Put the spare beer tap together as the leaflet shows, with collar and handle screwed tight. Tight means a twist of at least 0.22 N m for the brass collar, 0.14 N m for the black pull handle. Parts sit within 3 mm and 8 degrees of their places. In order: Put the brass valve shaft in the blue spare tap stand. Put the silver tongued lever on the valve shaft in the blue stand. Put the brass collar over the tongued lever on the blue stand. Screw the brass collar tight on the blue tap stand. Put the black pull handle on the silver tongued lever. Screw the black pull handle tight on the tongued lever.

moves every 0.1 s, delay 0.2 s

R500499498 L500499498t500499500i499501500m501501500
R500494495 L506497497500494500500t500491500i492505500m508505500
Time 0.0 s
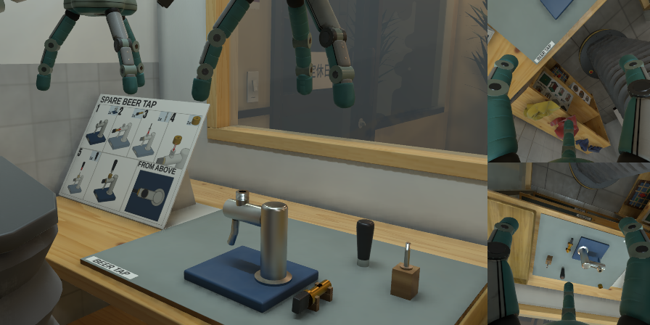C512 R506507378500600500439500580142t500418647i571541647m429541647e531462314 L448509427500600500561500421142t500582647i571459647m429459647e388469458

R502487490 L516495495500484500500t500488500i490506500m510506500
R506482478 L531497493500469500500t500489500i490505500m510505500
R511482464 L546503490500456500500t500492500i490505500m510505500
R515488456 L556510488501447500500t500494500i490505500m510506500
R516498454 L559517486501444500500t500495500i491506500m509506500
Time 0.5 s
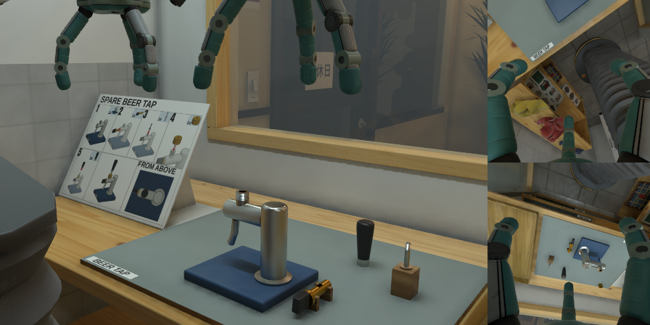C512 R508503374500600500439500580142t500418647i571541647m429541647e531460311 L455508426500600500578500437122t500569647i560465647m440465647e394468458

R513507463 L557521486501443500500t500495500i491506500m509506500
R508514474 L554525487500442499500t500493500i490506500m510506500e555528485
R503513486 L552528487500442499500t500492500i490506500m510505500e552532483
L552532488500442499500t500491500i490506500m510505500e550534480
L550535488500443499500t500492500i490506500m510506500e548535477
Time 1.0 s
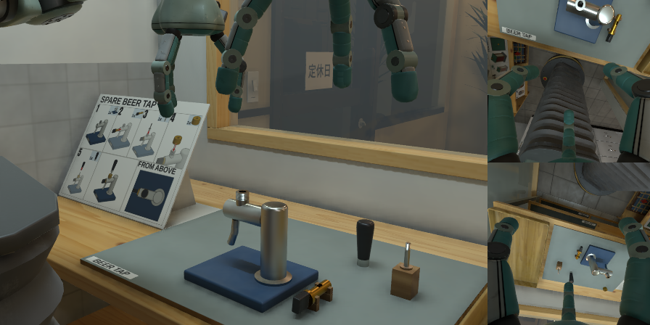C512 R514505358500600500439500580142t500418647i571541647m429541647e535461294 L481517421499600500598501518093t500559647i545474647m455474647e418475453

L548538488501443499500t500492500i489506500m510506500e543533476
L544540488501443499500t500492500i489506500m511506500e538532476
L542543490501442500500t500489500i495503500m505503500e534528475
L538547491500442499500t500488500i495503500m505503500e531531475
L535551493500442499500t500488500m503502500e527533475
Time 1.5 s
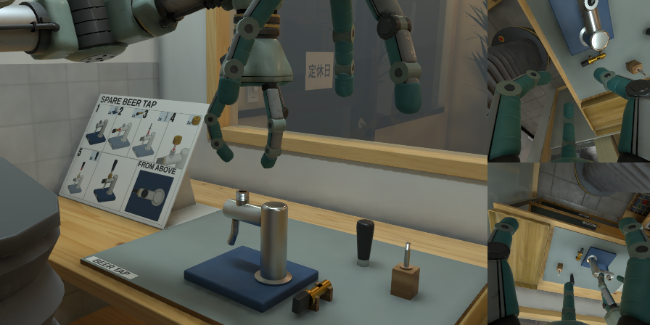C512 R514506357500600500439500580142t500418647i571541647m429541647e536463293 L502533416499600500549500587061t500546647i530483647m470482647e438489444

L530553494500442499500t500496499i493504498m507504498e521533477
L526554495501442499500t500487495i481511492m519511492e518532477
L519554495501444499500t500496499i496502499m504502499e513531480
L512553496501448499500t500488497i490506496m510506496e511531482
L507546497500456499500t500502503i510494504m490494504e506527486
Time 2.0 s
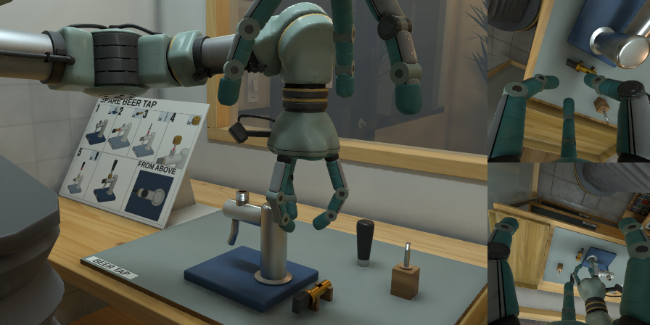C512 R514506357500600500439500580142t500418647i571541647m429541647e536462293 L517557413499600500464500593030t500529644i517490643m483490643e449503434

L503537499500465499500t500503502e504520490
L500523499500477499500i510494503
L499511500500488500500
L498503500500495500500
hold
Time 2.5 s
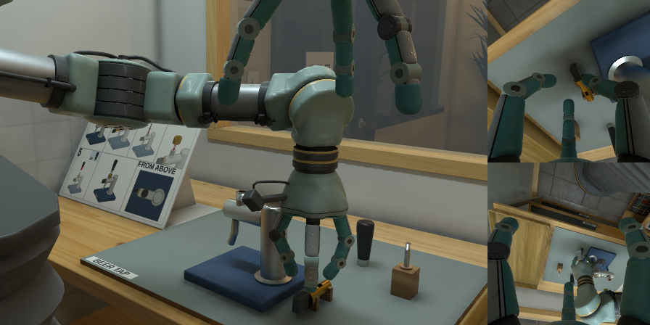C512 R514506357500600500439500580142t500418647i571541647m429541647e536462293 L520574412500600500420500560043t500530647i525485646m475485646e451513429

hold
L499498500
hold
hold
R497498500
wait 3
Lt500507500i491506501m510506500
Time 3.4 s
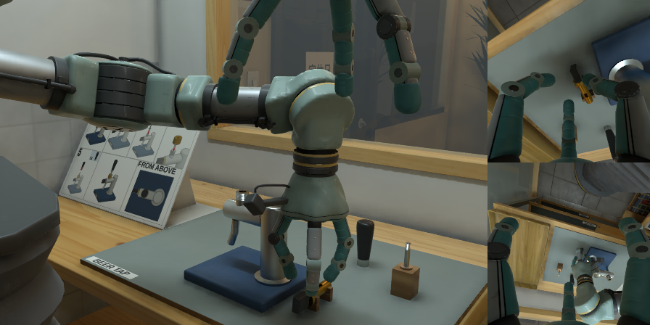C512 R514506357500600500439500580142t500418647i571541647m429541647e536462293 L520575413500600500418500558044t500530647i526485646m474485647e452514428

Li492505502m508505502
Li492505502m508505502
Li491505501m508505501
Li490506499m511506499
Li490506498m510506498
Li493504498
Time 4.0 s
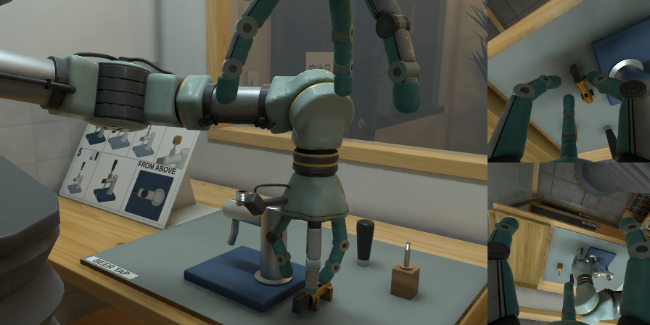C512 R514506357500600500439500580142t500418647i571541647m429541647e536462293 L520575413500600500418500558035t500537647i517490649m483490649e452514428

hold
hold
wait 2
L497498499
L497497499
hold
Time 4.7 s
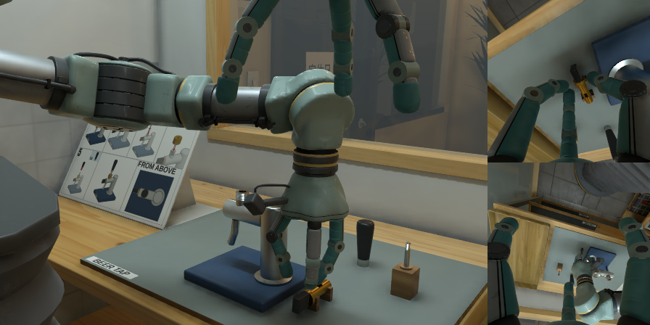C512 R514506357500600500439500580142t500418647i571541647m429541647e536462293 L520575413500600500418500558020t500537647i508496647m492496647e452514428

hold
hold
L499508502500503500500
L501518503500505500500
L500526504500505500500
L499526503
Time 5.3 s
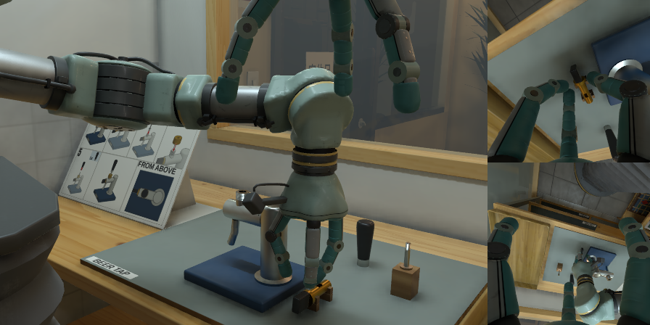C512 R514506357500600500439500580142t500418647i571541647m429541647e536462293 L520575413500600500419500558020t500537647i508496647m492496647e451514428

L497520503500502499500
L496512502
Lm501500499
Lm500501499
Lm500503499
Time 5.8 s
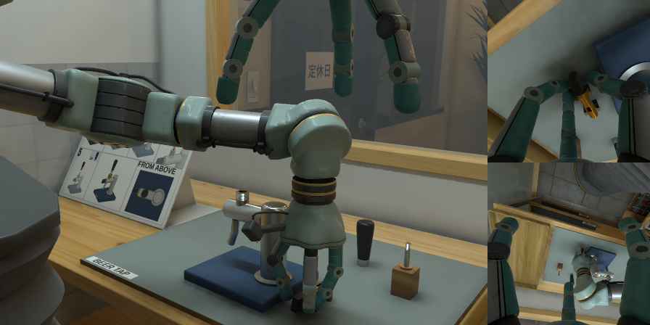C512 R514506357500600500439500580142t500418647i571541647m429541647e536462293 L520585414500600500422500563020t500537647i508496647m493495647e451519427

Lm499505499
Lm499506499
Lt500490500m499508499
L498499501t500489503m499508499
Lt500485501m499509499
Lt500483498
Lt500479495m498508499
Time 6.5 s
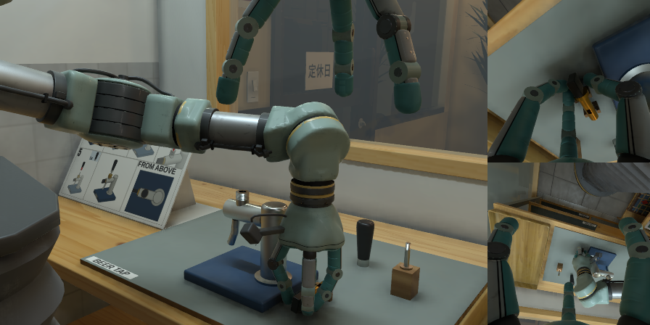C512 R514506357500600500439500580142t500418647i571541647m429541647e536462293 L520585414500600500422500563015t500530647i508496647m493496647e451520427

Lt500478494
Lt500478493
Lt500475490i499501499m498513497
Li498503498m498516495
Li497504497m500517494
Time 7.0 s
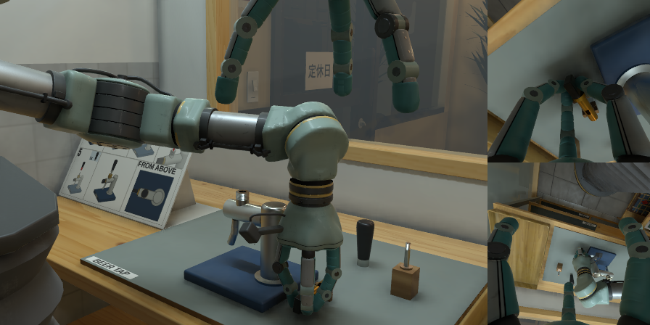C512 R513506357500600500439500580142t500418647i571541647m429541647e536462293 L520585414500600500422500563010t500519649i508495647m493492648e450520427

Lt500478489i497506497m501517494
hold
hold
L500495499
L500490499i499502500m498506502
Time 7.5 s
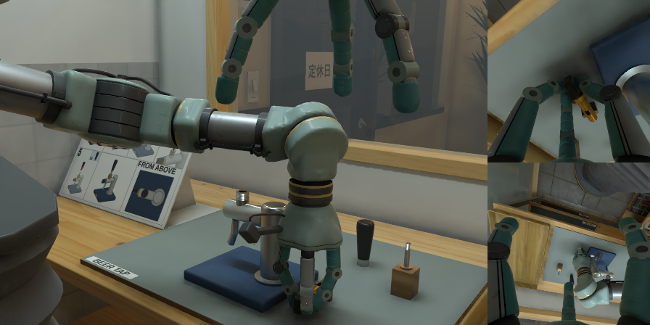C512 R514506357500600500439500580142t500418647i571541647m429541647e536462293 L520585415500600500422500563008t500518650i508495647m494493646e450520427

L500481499i498504500m497510502
L500472498i498505500m497514501
L500467498i497508498m498516498
L499469499i499514497m500517495
L498479500i500517494m499516494
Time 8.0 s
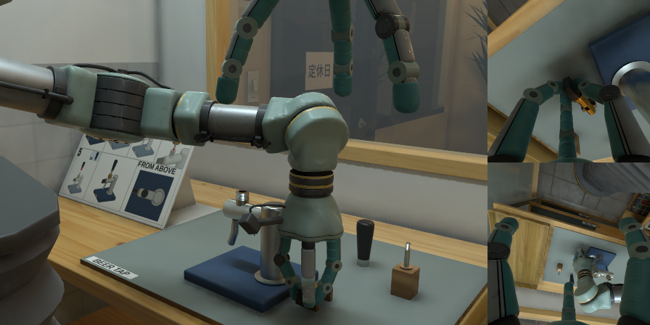C512 R514506358500600500439500580142t500418647i571541647m429541647e536462293 L520581414500600500422500563008t500515649i506491648m493491649e450517428

hold
L498496500
Li504508499m502501497
Li506512499m503502497
L498496500i506514499m503504496
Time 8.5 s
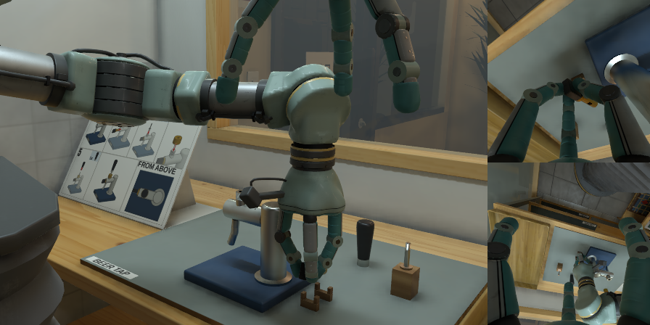C512 R514506357500600500439500580142t500418647i571541647m429541647e536462293 L520573414500600500422500563007t500515648i505492646m492495648e451512430

L496485501499506499500i504515498m502509496
L494471503498512498500i501517497m501514496
L491451507497521497500i499518497m500517497
L486438512497528495500
L481431518497532494500
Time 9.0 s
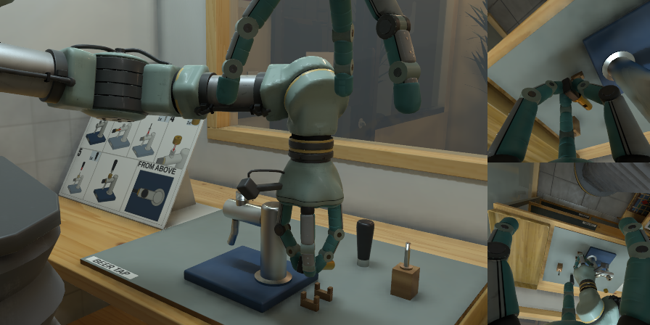C512 R514506357500600500439500580142t500418647i571541647m429541647e536462293 L519569415501600499426502567008t500514648i507491647m494491646e450510432

L475433524497533494500
L469438531497533494500
L464445537498533493500
L459457543498533492500
L455469548499533492500
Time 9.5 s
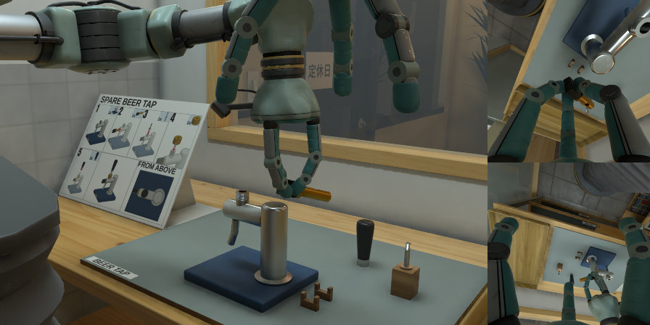C512 R514506357500600500439500580142t500418647i571541647m429541647e536462293 L511542423507599493464510593007t500516649i507494648m494494647e439492444

L452485553499533492500
L451499555500533491500
L453516553500533491500
L455529549501533490500
L459540544501532490500
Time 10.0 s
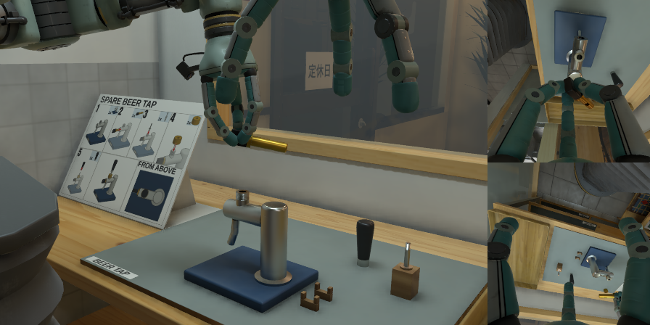C512 R513506358500600500439500580142t500418647i571541647m429541647e536462293 L492530444515598485515513598007t500516649i507494648m494494647e414485456

L464547539502532489500
L471551531502530489500
L479552523503528489500
L488545513503522491500
L495535505502517493500
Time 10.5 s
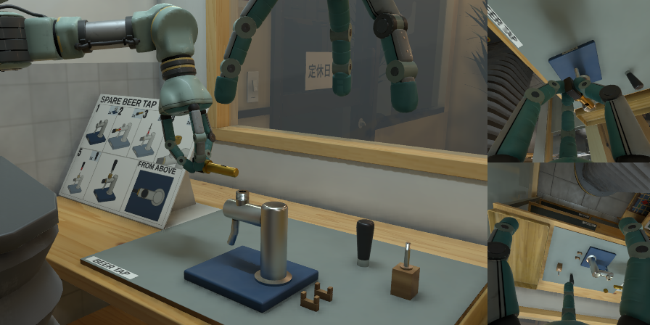C512 R513506358500600500439500580142t500418647i571541647m429541647e536462293 L475548464521595478560505580007t500516649i507494648m494494647e394495461

L499519500501510496500
hold
hold
hold
hold
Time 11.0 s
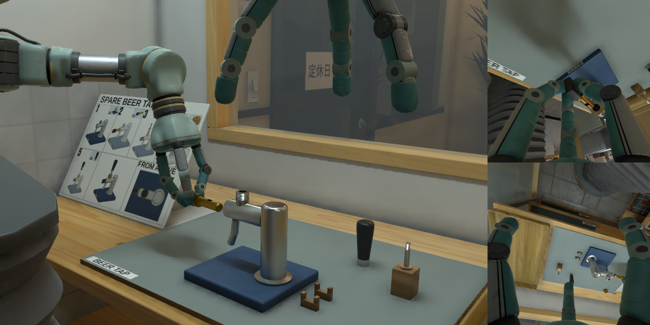C512 R513506358500600500439500580142t500418647i571541647m429541647e536462293 L473562467524594475578497563007t500516649i507494648m494494647e391503461

hold
L500498498
L501498497
hold
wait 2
L501497493499493501500
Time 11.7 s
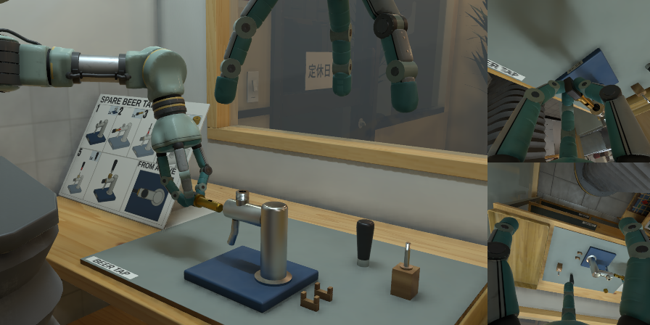C512 R513506358500600500439500580142t500418647i571541647m429541647e536462293 L473562467524594475578497563007t500516649i507494648m494494647e391503461

L502496489498487502500
L504496487499488502500
L505496489
L507497490
L508497491
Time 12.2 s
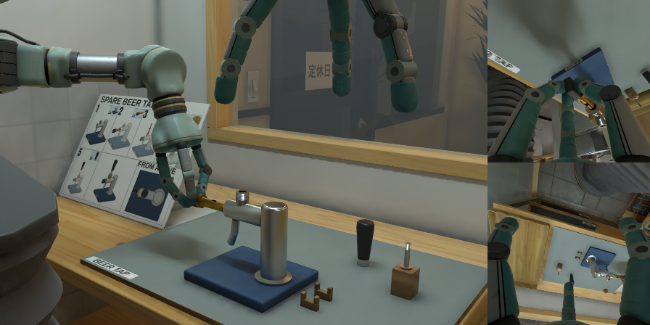C512 R513506358500600500439500580142t500418647i571541647m429541647e536462293 L474562464525594476570500572007t500516649i507494648m494494647e390503461

L506498493
L503498496
hold
hold
L504498494
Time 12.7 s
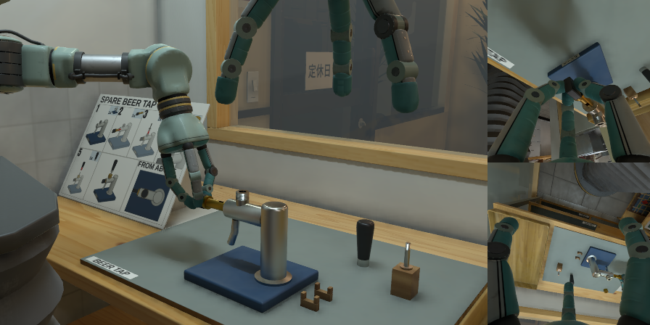C512 R513506358500600500439500580142t500418647i571541647m429541647e536462293 L477561461525594477569500572007t500516649i507494648m493495647e392503461

L510499489
L516499485
L518498483
L516498484
L513498485
L510499489
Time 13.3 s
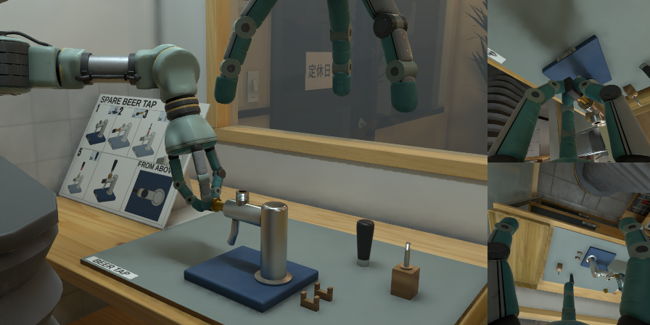C512 R513506358500600500439500580142t500418647i571541647m429541647e536462293 L481561458525594476569500572007t500516649i507494648m493495647e396504460

L507499492
hold
L501499496
hold
hold
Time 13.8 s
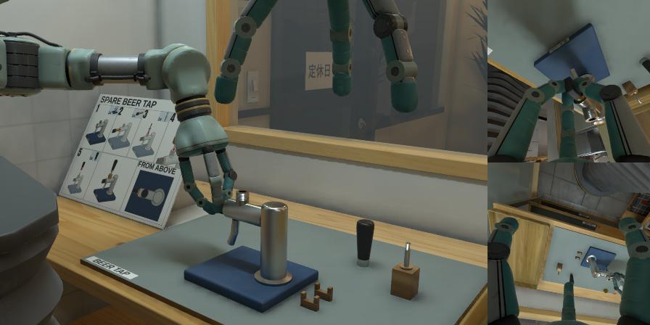C512 R513506358500600500439500580142t500418647i571541647m429541647e536462293 L485561454525594477569499572006t500517649i507494648m494495647e400504459

Lt500484493i500501499m499501500
Lt500494498m500501500
L500499497t500501500i501500500m499500500
L498499498t500503500i502501500m498501500
L495498501t500504500i503500500m496500500
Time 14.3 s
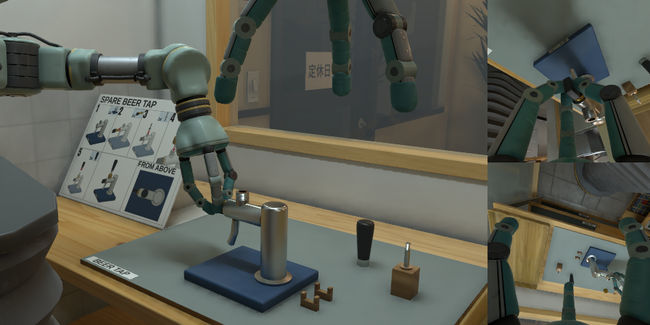C512 R513506358500600500439500580142t500418647i571541647m429541647e536462293 L486561454525594477569499572008t500517649i508492648m494493647e400504459

L491497505t500504499i504499500m495499500
L488489509t500509498i513494499m487495500
L489479508500500501500i513494499m487494500
L502468499502500503500t500503499i509496499
L518461487505499506500t500498499
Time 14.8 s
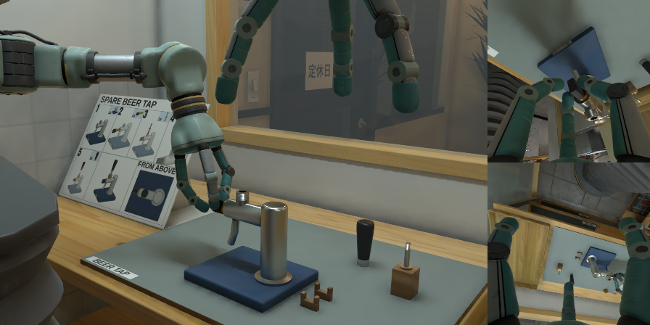C512 R514506358500600500439500580142t500418647i571541647m429541647e536462293 L483560456525594477569500572024t500526648i515490648m486491647e398504460

L535461475509499510500
L543466469512499513500m499500500
L545474467513499514500
L541480468513499513500
L532486474511499510500
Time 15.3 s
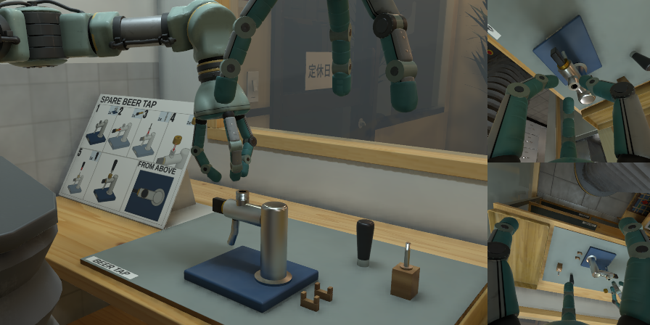C512 R513506358500600500439500580142t500418647i571541647m429541647e536462293 L494545449513598487569501573034t500525647i522487647m478487647e412492457

L523491480508499507500
L513496489505499504500
L505498495
hold
hold
